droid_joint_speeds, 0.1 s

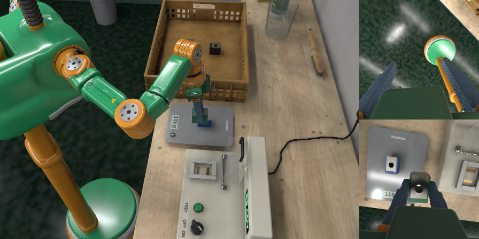R joints 104 91 -85 109 -91 103 -121, 306 -381 157, 12 -9 -99, -66 -75 -1, 31. L joints 135 50 -104 81 -64 115 -147, 347 251 289, 0 0 -100, 0 -100 0, 80. Torso joints 855. Camera -112 -825 870, 39 50 -77, 78 -63 -2

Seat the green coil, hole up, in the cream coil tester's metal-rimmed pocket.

[-0.01, 0.64, 0.14, -0.24, -0.12, 0.05, -0.91, 0.75, 0.00, -0.01, 0.00, -0.01, 0.00, 0.00, 0.00, 0.00, -0.001]
